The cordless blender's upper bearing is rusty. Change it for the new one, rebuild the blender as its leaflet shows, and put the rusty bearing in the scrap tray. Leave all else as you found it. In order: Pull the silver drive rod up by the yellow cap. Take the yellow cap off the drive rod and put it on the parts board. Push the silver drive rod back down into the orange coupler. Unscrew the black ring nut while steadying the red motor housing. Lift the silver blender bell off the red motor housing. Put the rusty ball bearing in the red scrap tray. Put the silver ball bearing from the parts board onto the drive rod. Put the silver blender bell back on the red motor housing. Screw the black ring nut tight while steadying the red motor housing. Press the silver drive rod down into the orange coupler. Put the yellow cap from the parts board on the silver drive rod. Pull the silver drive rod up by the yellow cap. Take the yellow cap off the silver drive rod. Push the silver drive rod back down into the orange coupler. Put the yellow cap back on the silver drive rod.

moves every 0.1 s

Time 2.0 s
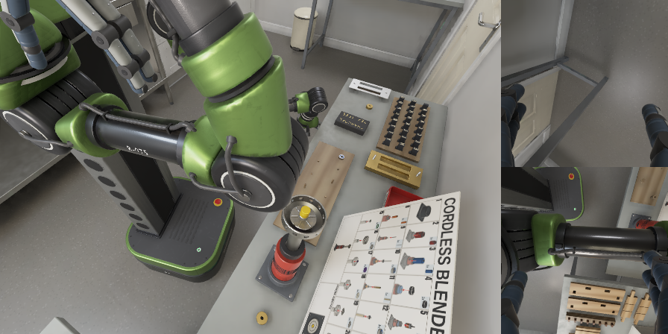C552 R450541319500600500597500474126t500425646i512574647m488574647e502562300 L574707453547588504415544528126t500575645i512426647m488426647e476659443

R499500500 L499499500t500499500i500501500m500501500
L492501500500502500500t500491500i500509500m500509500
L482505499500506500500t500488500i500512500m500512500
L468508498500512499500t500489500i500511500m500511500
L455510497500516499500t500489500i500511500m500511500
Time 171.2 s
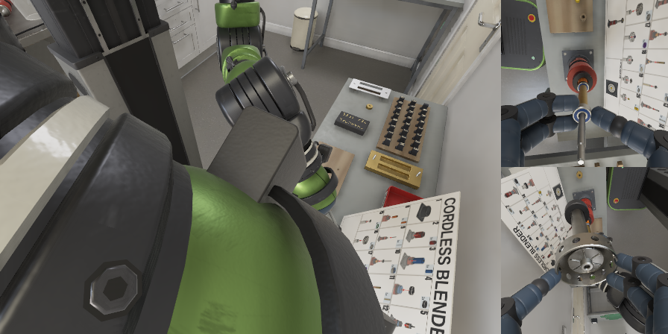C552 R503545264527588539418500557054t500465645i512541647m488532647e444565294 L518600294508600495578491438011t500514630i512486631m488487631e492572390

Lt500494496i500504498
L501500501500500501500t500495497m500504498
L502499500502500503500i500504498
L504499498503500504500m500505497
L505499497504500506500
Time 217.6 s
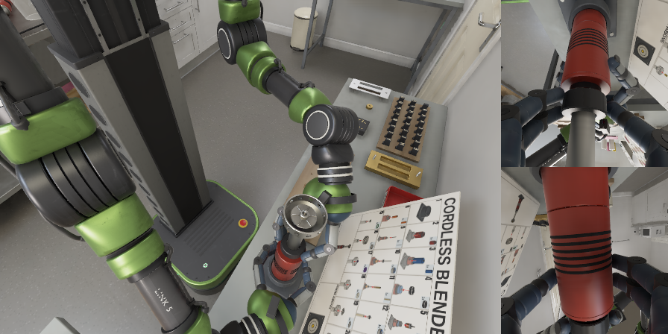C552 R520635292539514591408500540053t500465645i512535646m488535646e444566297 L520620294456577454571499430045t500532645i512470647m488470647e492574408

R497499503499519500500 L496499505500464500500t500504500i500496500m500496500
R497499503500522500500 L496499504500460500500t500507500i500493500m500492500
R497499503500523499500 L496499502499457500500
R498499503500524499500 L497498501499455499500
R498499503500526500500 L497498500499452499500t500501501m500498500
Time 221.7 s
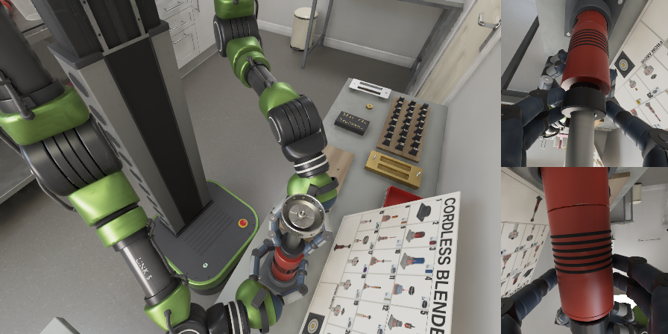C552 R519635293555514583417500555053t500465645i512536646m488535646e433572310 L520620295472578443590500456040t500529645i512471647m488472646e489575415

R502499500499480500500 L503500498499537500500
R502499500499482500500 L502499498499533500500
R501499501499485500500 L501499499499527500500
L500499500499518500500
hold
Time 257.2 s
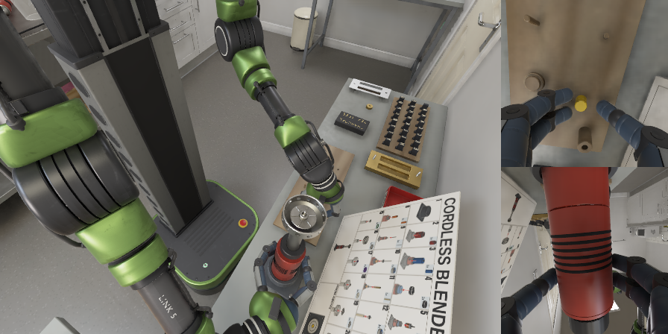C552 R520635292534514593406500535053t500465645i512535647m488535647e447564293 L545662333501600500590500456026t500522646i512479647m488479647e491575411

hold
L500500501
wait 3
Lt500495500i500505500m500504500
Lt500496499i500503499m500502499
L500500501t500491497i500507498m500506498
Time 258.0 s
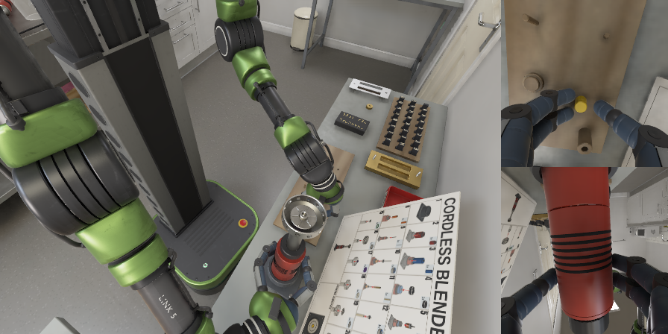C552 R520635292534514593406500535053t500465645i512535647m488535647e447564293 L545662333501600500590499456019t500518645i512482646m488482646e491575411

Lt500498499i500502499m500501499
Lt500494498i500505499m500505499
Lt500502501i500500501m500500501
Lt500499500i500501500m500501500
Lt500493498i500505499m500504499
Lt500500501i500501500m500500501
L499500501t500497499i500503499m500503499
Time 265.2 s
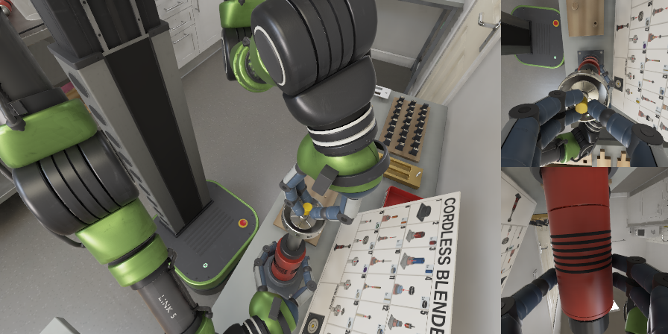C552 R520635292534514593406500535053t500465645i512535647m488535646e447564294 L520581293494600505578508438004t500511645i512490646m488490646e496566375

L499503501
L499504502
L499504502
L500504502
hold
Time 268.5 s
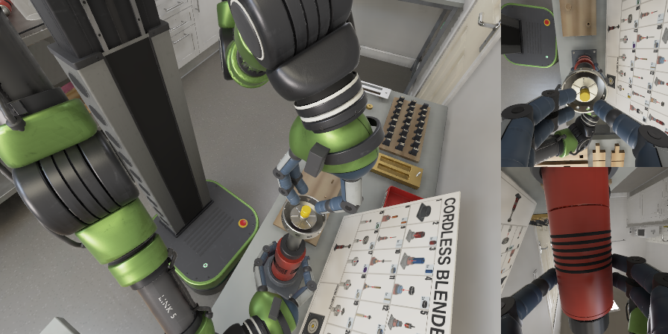C552 R520635292534514593406500535053t500465645i512535647m488535646e447564294 L519576294501600500578499438023t500521646i512481648m488480647e495567377

Lt500562495i500436494m500434493
Lt500566483i500437486m500431481
Lt500548480i500450480m500457484
Lt500528482i500471482m500474483
Li500486489m500488491
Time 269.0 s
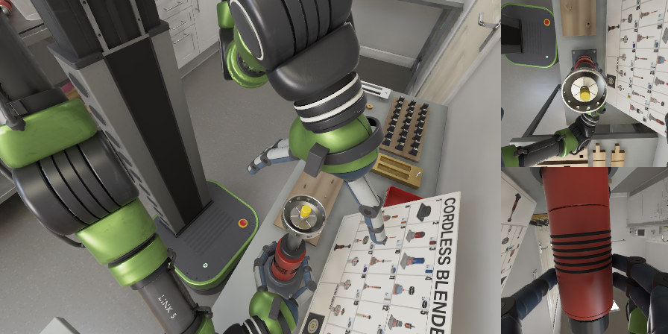C552 R520635292534514593406500535053t500465645i512535647m488535646e447564294 L519576294500600500578499438126t500597631i512403634m488405634e495567376

hold
Lt500487510i500505505m500504504
Lt500485511i500508507m500509507
Lt500485511i500511508m500511508
Lt500484509i500511507m500511507
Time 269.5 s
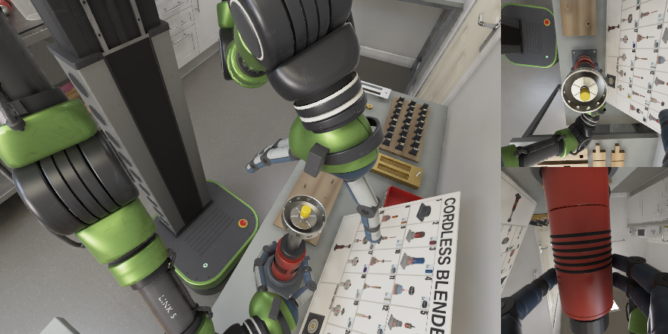C552 R520635292534514593406500535053t500465645i512535647m488535646e447564294 L519576294500600500578499438126t500588638i512406636m488407636e495567376

Lt500483508i500511507m500511507
Lt500483507i500511506m500511506
Lt500483506i500512506m500512506
Lt500482505i500512506m500512506
Lt500482504i500512505m500512505
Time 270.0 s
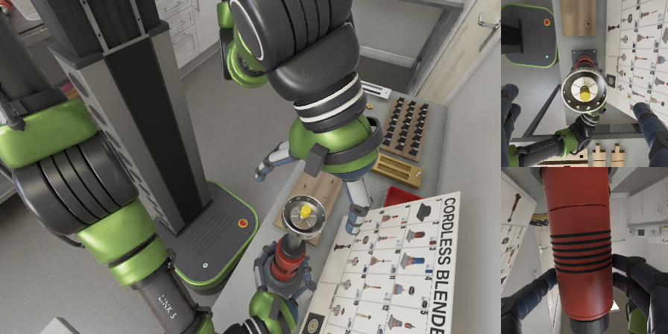C552 R520635292534514593406500535053t500465645i512535647m488535646e447564294 L519576294500600500578499438123t500563649i512423645m488423645e495567376

Lt500482502i500512504m500512504
Lt500482502i500512504m500512504
Lt500482500i500512503m500512503
Lt500482499i500512503m500512503
Lt500482498i500513502m500513502
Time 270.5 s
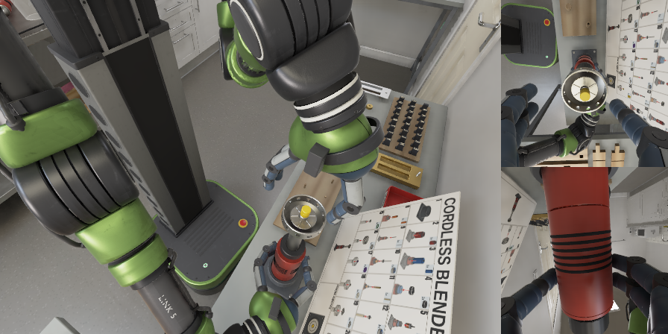C552 R520635292534514593406500535053t500465645i512535647m488535646e447564294 L519576294500600500578499438078t500535651i512440651m488441650e495567376

Lt500483497i500513502m500513502
Lt500483496i500499498m500499498
Lt500483495i500513501m500513501
Lt500486496i500513501m500513501
Li500513500m500513500
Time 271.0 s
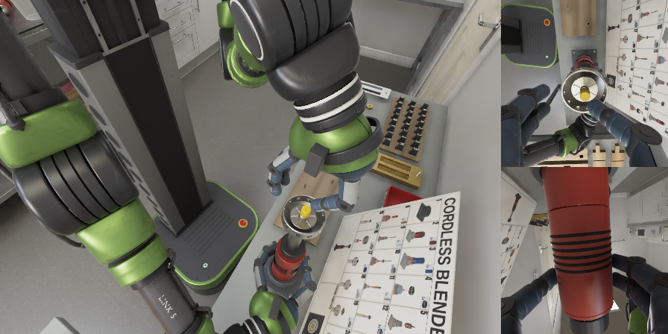C552 R520635292534514593406500535053t500465645i512535647m488535646e447564294 L519576294500600500578499438037t500510646i512456652m488456652e495567376

Li500513500m500512500
Li500512499m500512499
Li500512499m500512499
Li500509498m500512498
Li500507499m500512498
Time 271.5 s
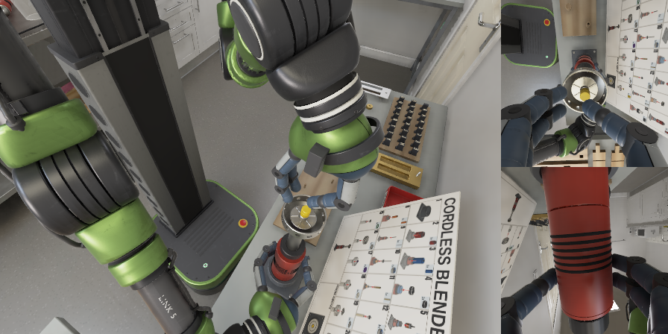C552 R520635292534514593406500535053t500465645i512535647m488535646e447564294 L519576294500600500578499438017t500506645i512472651m488472651e495567376

Li500505498m500512497
Li500504498m500512497
Li500503498m500512496
Li500503498m500511496
Li500503498m500508497
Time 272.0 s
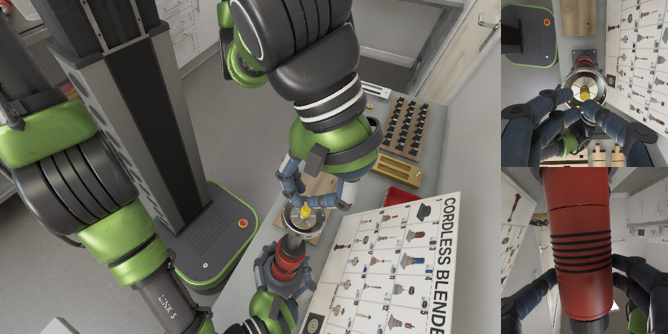C552 R520635292534514593406500535053t500465645i512535647m488535646e447564294 L519576294500600500578499438004t500506645i512480648m488491646e495567376

hold
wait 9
L501500502
L502502503
L503503504
L503504504
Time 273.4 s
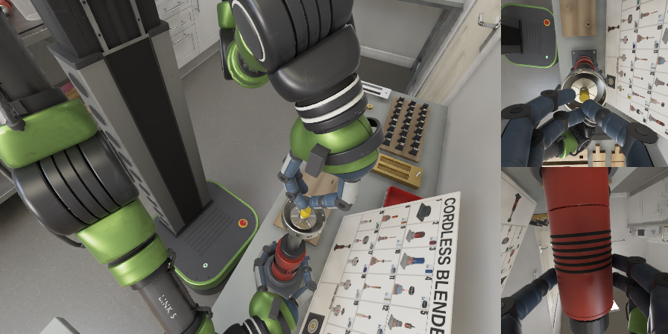C552 R520635292534514593406500535053t500465645i512535647m488535646e447564294 L520577294500600500578499438001t500506645i512482647m488495645e495567377

L502505504
L501505503
L501506503
L500505502
L500504502
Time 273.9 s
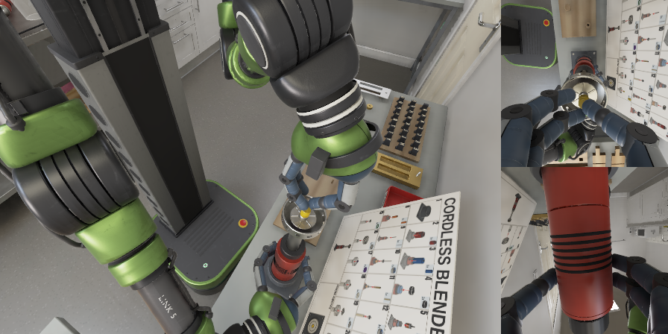C552 R520635292534514593406500535053t500465645i512535647m488535646e447564294 L520579295500600500578499438001t500506645i512482647m488495645e495568379

L500503501
L500502501
L500502501
L500502502
L500502502
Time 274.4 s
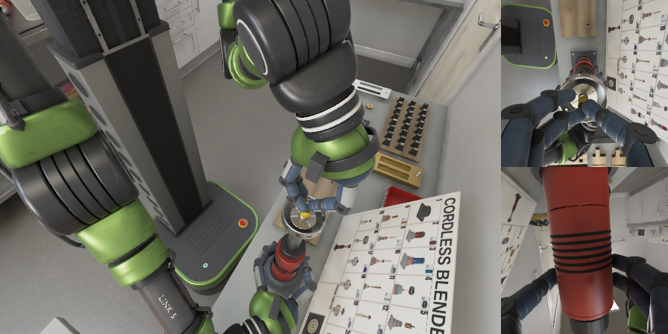C552 R520635292534514593406500535053t500465645i512535647m488535646e447564294 L521580295500600500578499438001t500506645i512482647m488495645e495568379

L500502502
Lt500500499m500501499
L500499501m500502499
hold
L500499501m500502500
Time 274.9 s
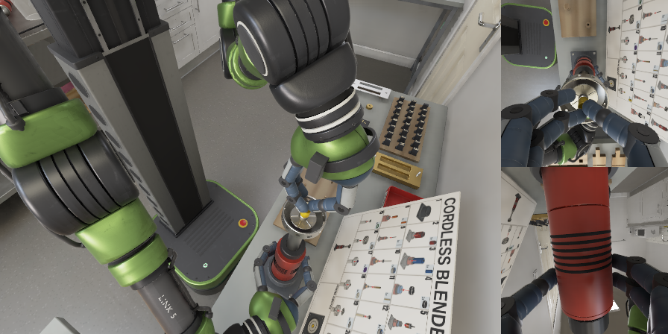C552 R520635292534514593406500535053t500465645i512535647m488535646e447564294 L521580295500600500578499438001t500506644i512482647m488496644e495568379

Lm500501500
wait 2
L500493502m500499500
L500486502
L500482501
L500482501m500501500
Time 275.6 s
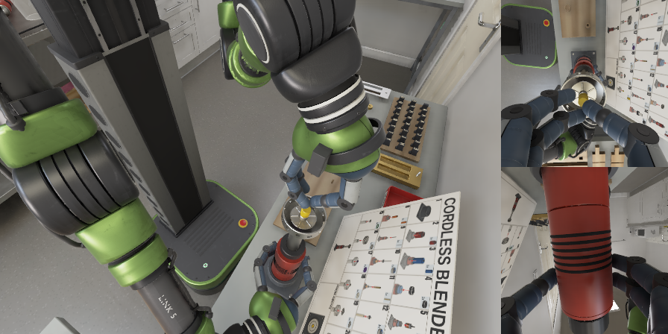C552 R520635292534514593406500535053t500465645i512535647m488535646e447564294 L521577295501600500578499438001t500506644i512482647m488495644e495567378

Lm500501500
hold
L500497502
hold
hold
hold
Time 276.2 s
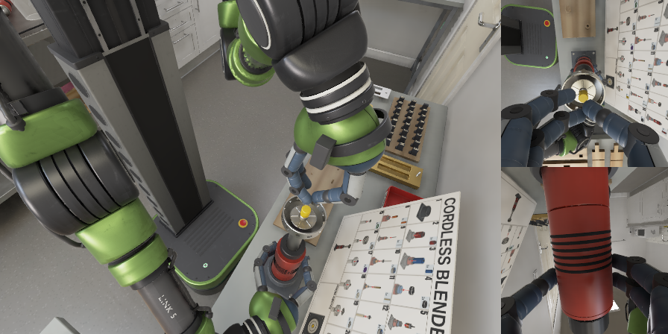C552 R520635292534514593406500535053t500465645i512535647m488535646e447564294 L521574295501600500578499438001t500507644i512482647m488495644e495567376

L499505502
L499511502
L499515502
L499515502
L500511501
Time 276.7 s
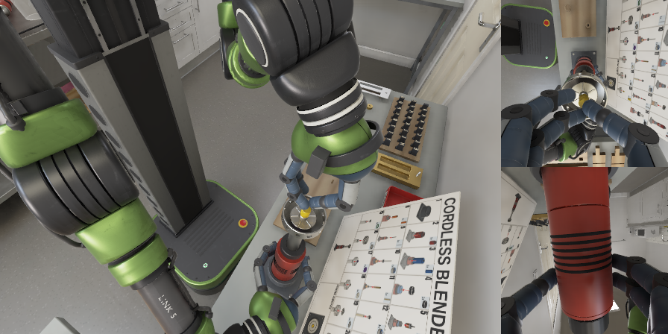C552 R520635292534514593406500535053t500465645i512535647m488535646e447564294 L520579295500600500578499438001t500507644i512482647m488495644e495568378

L500508502
L500505501
L500504502
hold
Lt500499501
Lt500498501
Lt500497501m500499501
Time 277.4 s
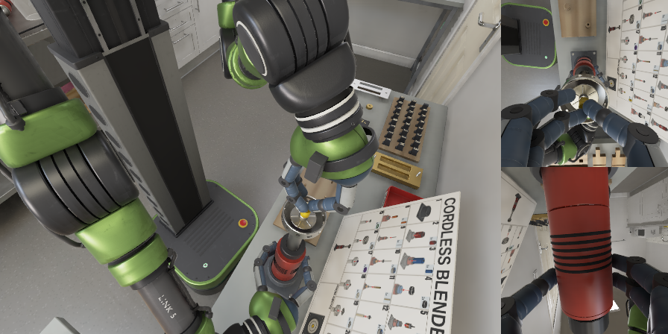C552 R520635292534514593406500535053t500465645i512535647m488535646e447564293 L520580295501600499578499438001t500506645i512482647m488496644e495568380

Lt500497500
Lt500497499m500500502
Lt500498497
hold
Lt500500498m500500499
hold
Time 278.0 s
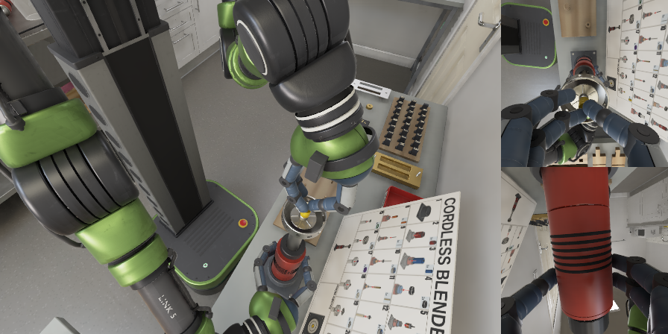C552 R520635292534514593406500535053t500465645i512535647m488535646e447564293 L520580295500600499578499438001t500507644i512482647m488496644e495568379

Lm500499499
L500503501t500498499
Lt500497500m500499501
Lt500496501m500499502
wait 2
Lt500501499m500502501
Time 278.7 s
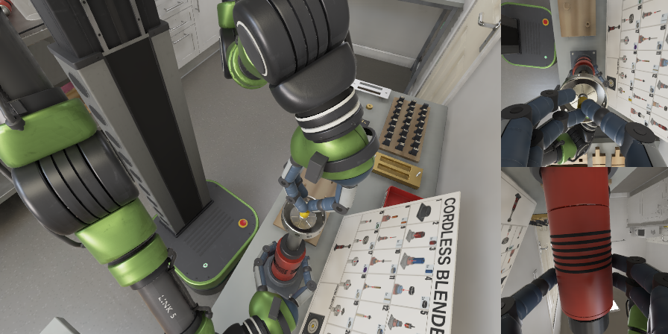C552 R519635292534514593406500535053t500465645i512535647m488535646e447564293 L520580295501600499578499438000t500505645i512482647m488495644e495568379

Lt500502498m500503501
Lt500504498m500504500
Lt500502498m500502501
L500503502t500499499m500499502
Lt500497500m500496502
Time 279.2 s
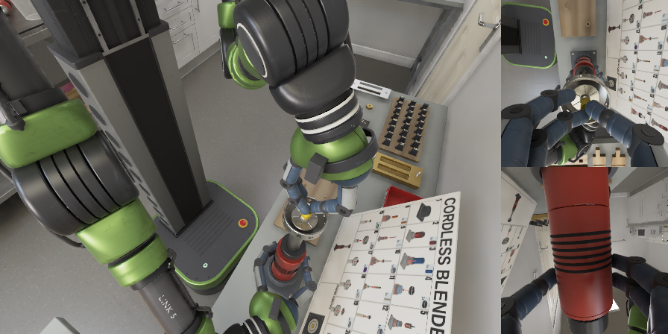C552 R520635292534514593406500535053t500464645i512535647m488534646e447564293 L520581295500600499578499438002t500510643i512482647m488499644e495568380

Lm500496501
L500501502t500497501m500495501
L500500502t500496501m500493501
L500498502t500496502m500493502
L499496502m500494502
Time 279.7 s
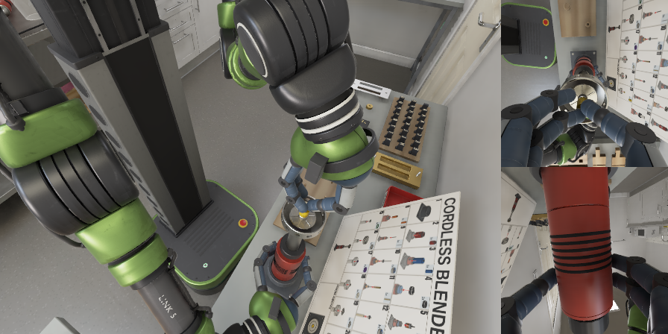C552 R519635292534514593406500535053t500464645i512535647m488535646e447564294 L521581295500600499578499438000t500504644i512482647m488494644e495568380

L499491502t500500501
L499486502t500503500m500501501
L500482501t500505499m500504499
L500482501t500503498m500505499
Lt500501499
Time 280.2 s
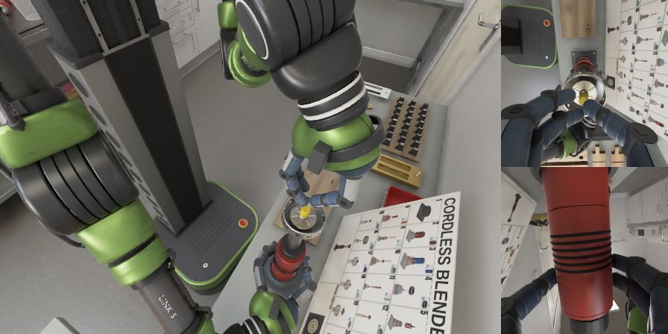C552 R520635292534514593406500535053t500464645i512535647m488535646e447564294 L520576295501600500578499438003t500507645i512482647m488494645e495567377

L500493501t500499499m500502499
Lt500499500
hold
hold
hold
R500500501
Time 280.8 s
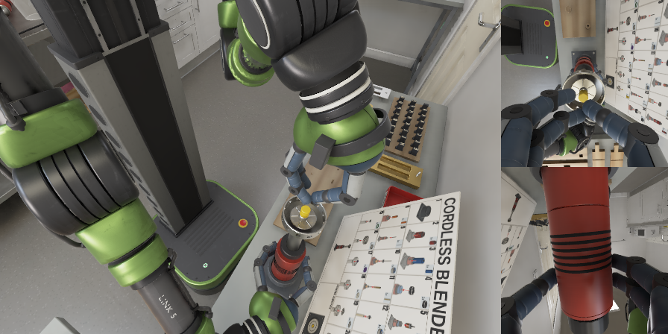C552 R520635292534514593406500535053t500464645i512535647m488535646e447564294 L520574295501600500578499438001t500507644i512482647m488495644e495567376

R500501501
R500502501
hold
hold
hold
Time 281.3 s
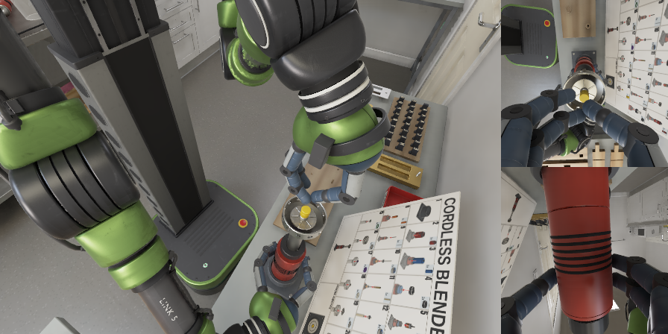C552 R520635292534513593406500535053t500464645i512535647m488535646e448563292 L520574295501600500578499438001t500507644i512482647m488495644e495567376

hold
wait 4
R499500502 L500504502
L501509502
L501514502
R500499502 L500514502
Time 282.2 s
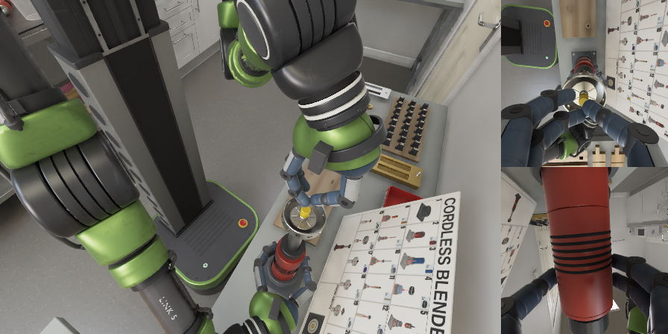C552 R520635292534513593406500535053t500464645i512535647m488535646e447564293 L521577295500600500578499438001t500507644i512482647m488495644e495567377

hold
L500505502
hold
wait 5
L500500501
L500501501
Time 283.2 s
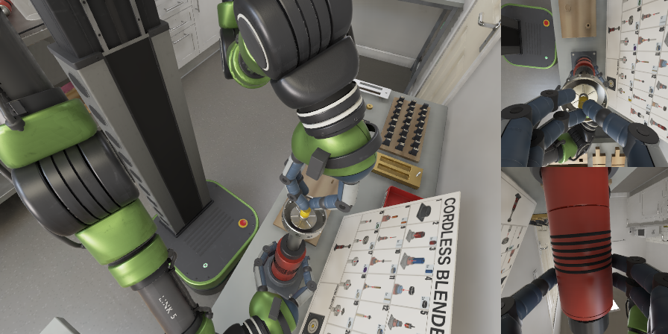C552 R520635292534513593406500535053t500464645i512535647m488535646e447564293 L521579295500600500578499438001t500507644i512482647m488495644e495568379

L500502501
L500502502
L500502502
L500502502
L500502502
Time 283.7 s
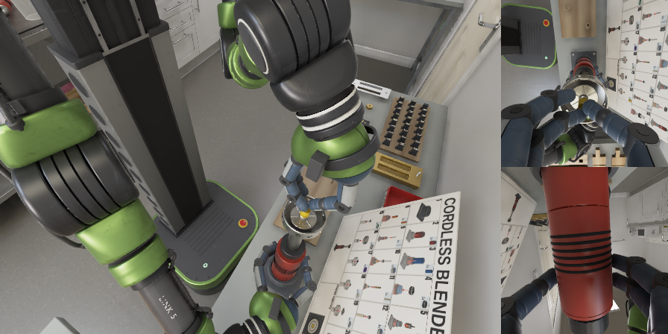C552 R520635292534513593406500535053t500464645i512535647m488535646e447564293 L521580295501600500578499438001t500507644i512482647m488495644e495568379

hold
hold
hold
L500501501m500501501
hold
hold
